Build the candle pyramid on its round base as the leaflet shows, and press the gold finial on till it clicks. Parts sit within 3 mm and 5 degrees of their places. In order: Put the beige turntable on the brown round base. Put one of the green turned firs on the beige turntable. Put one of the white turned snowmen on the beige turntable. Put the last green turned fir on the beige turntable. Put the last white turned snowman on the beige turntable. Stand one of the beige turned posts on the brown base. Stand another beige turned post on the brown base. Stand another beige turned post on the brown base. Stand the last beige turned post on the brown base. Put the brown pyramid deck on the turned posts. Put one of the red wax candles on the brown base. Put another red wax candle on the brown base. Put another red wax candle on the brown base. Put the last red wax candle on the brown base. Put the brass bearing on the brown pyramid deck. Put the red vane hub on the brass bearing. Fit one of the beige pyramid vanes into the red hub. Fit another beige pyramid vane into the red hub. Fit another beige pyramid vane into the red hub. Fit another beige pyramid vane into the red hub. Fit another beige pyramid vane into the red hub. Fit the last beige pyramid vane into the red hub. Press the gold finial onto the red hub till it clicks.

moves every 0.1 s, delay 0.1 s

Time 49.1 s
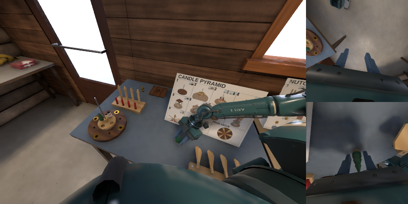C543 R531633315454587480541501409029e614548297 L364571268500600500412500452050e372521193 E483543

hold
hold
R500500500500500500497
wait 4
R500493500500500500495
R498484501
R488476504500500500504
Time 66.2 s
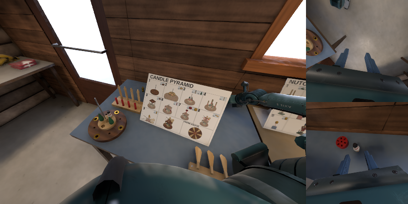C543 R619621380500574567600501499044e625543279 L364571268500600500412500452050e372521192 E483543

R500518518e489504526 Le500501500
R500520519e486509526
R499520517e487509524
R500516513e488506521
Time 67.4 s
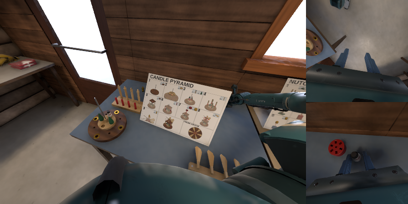C543 R619632391500574567600501499026e617547294 L364571268500600500412500452050e372520193 E483543

hold
hold
R500500500500500500496
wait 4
R500493500500500500504
R500483500
R499469500
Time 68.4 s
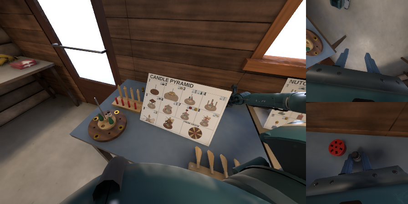C543 R619630391500574567600501499025e618546292 L364571268500600500412500452050e372520192 E483543

R497458501
R490449503500499501500
R480445504500498501500
R468450506500498500500
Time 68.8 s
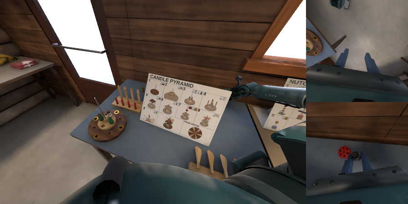C543 R616611392499574567600502500025e622542284 L364571268500600500412500452050e372520193 E483543

R458457508500498500500
R450467510500498500500
R444473511500498500500
R441478511500498500500
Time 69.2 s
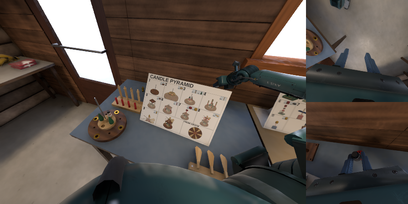C543 R598595395497574567600502503025e621540288 L364571268500600500412500452050e372520193 E483543

R440479511500497500500e483490526
R441480511500497500500e481487528
R441478512500497500500
R441480511500497500500
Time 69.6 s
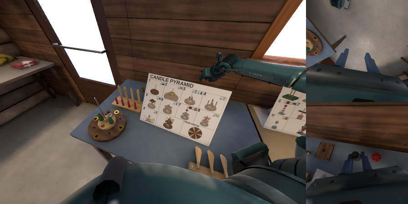C543 R573585399495574567600501507025e613536300 L364571268500600500412500452050e372520193 E483543

R441480511500497500500
R442480510500497500500
R442479510501497500500
R441479511501496500500e463487527
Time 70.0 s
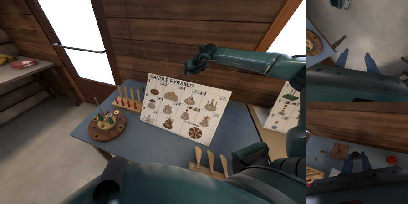C543 R548577404492574567599501511025e600532312 L364571268500600500412500452050e372520192 E483543

R441479511500497500500e459484525
R440479508500497501500
R441481503500497500500
R441482495500496500500
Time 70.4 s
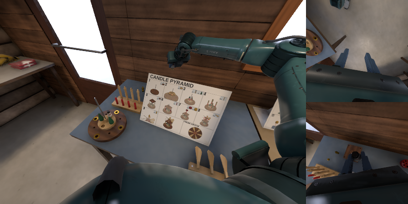C543 R523568407489574566599501515025e583526322 L364571268500600500412500452050e372520192 E483543

R442484487500496500500
R445487477501496500500e472488506
R447490468501496500500e474487504
R452493461500496500500e479489502
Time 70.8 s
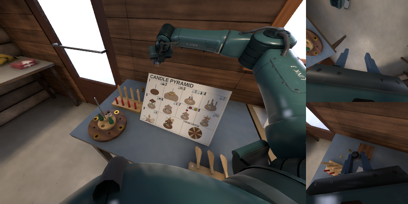C543 R498562400485574566598501521025e570521325 L364571268500600500412500452050e372521192 E483543

R454495456499496500500e480489501
R456496455500497500500
R456496454500497500500
R457495455500496500500
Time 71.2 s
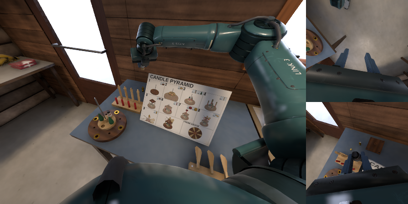C543 R479560382482574565597500526025e560517326 L364571268500600500412500452050e372521193 E483543

R456495454499496500500
R456496455499497500500
R456496454500497500500e462489494
R456496454500497500500
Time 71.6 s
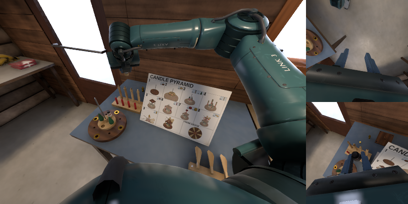C543 R461558362479574564595500530025e545514324 L364571268500600500412500452050e372521192 E483543

R456495454500496500500
R456496455500497501500
R457498455500497501500
R458505457500497500500
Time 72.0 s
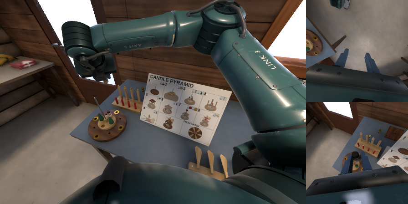C543 R442556343476574563594501535025e527511319 L364571268500600500412500452050e372520192 E483543

R460515461500497500500
R468532473500497500500
R478547485500497500500
R488556498e485525500
